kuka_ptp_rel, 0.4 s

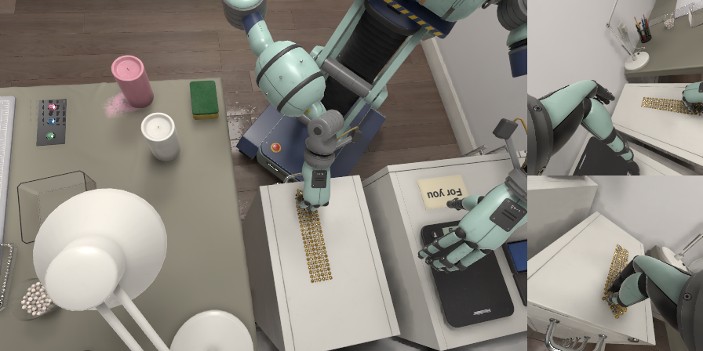R joints 75 10 -92 84 48 -56 47, 566 116 -16, 0 0 -100, 79 61 1, 0, tips 17 40 125, 23 53 126, 9 51 127, -12 47 122. L joints 56 50 -26 112 54 -102 34, 554 315 216, 0 0 -100, -100 0 0, 96, tips 15 12 123, 21 -106 124, 4 -106 125, -13 -107 122. Torso joints 281. Camera 849 45 718, -33 -7 -94, -58 80 14

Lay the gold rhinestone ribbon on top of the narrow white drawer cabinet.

R: PTP_REL {A1 0.01, A2 -0.36, A3 0.06, A4 -0.75, A5 0.25, A6 0.21, A7 -0.41}
R: GRIP(0.1)
R: SET_thumb({thumb_x -2.1, thumb_y -20.4, thumb_z 11.5})
R: SET_index({index_x 1.5, index_y 16.5, index_z 7.2})
R: SET_middle({middle_x -0.3, middle_y 12.9, middle_z 5.3})
R: SET_ring({ring_x -1.5, ring_y 15.0, ring_z 2.5})
